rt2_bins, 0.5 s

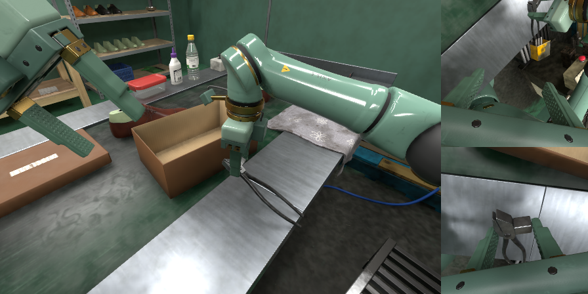R 642 -64 801, 0 1 -100, 90 -43 0, 49. L 508 120 980, 2 -57 -82, -8 -82 57, 85. Head -3 37. Camera 293 -4 1112, 79 -4 -61, -5 -100 0

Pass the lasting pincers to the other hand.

0 126 127 145 154 117 129 164 130 123 127 121 121 123 65 128 128
